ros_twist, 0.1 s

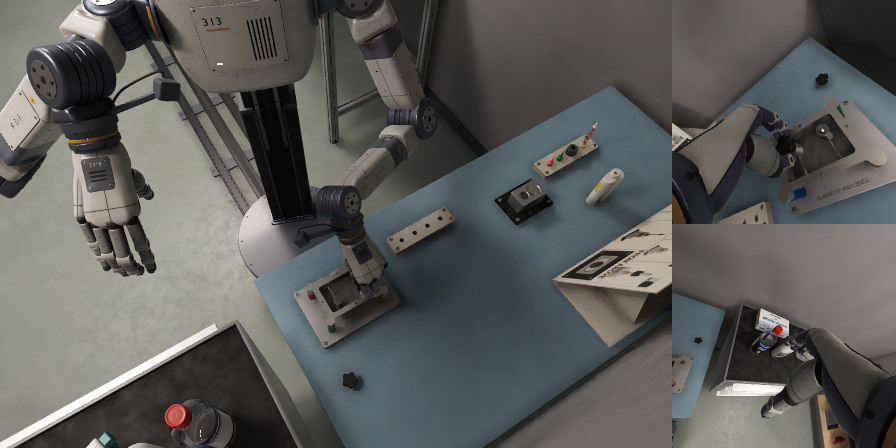R 543 -155 551, 0 0 -100, 100 0 0, 96, tips 15 -12 123, 21 106 124, 4 106 125, -13 107 122, -28 104 102. L 502 162 105, 0 0 -100, -92 -39 0, 24, tips 16 -29 123, 23 -67 125, 5 -69 124, -10 -43 56, -22 -42 50. Base. Camera 907 81 1156, -47 4 -88, 15 99 -4

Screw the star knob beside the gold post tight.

right_twist: {linear: {x: 0.000, y: 0.000, z: 0.000}, angular: {x: 0.00, y: 0.00, z: 0.00}}
right_gripper: {position: 0.096}
right_thumb: {thumb_x: 0.000, thumb_y: 0.000, thumb_z: 0.000}
right_index: {index_x: 0.000, index_y: 0.000, index_z: 0.000}
right_middle: {middle_x: 0.000, middle_y: 0.000, middle_z: 0.000}
right_ring: {ring_x: 0.000, ring_y: 0.000, ring_z: 0.000}
right_little: {little_x: 0.000, little_y: 0.000, little_z: 0.000}
left_twist: {linear: {x: 0.000, y: 0.000, z: 0.000}, angular: {x: -0.02, y: 0.01, z: -1.14}}
left_gripper: {position: 0.009}
left_thumb: {thumb_x: 0.000, thumb_y: 0.000, thumb_z: 0.000}
left_index: {index_x: 0.000, index_y: 0.000, index_z: 0.000}
left_middle: {middle_x: 0.000, middle_y: 0.000, middle_z: 0.000}
left_ring: {ring_x: 0.000, ring_y: 0.000, ring_z: 0.000}
left_little: {little_x: 0.000, little_y: 0.000, little_z: 0.000}
cmd_vel: {linear: {x: 0.000, y: 0.000}, angular: {z: 0.00}}
